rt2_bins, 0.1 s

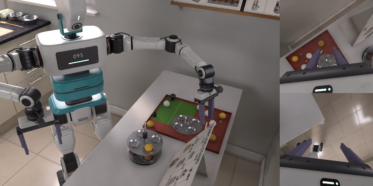R 409 -251 939, 0 0 -100, 1 -100 0, 128. L 549 524 921, 21 4 -98, 21 -98 1, 54. Base. Camera 1292 -235 1758, -74 37 -56, 44 90 2

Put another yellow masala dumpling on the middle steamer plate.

0 128 128 128 128 128 128 0 134 137 118 128 126 130 147 128 128 128
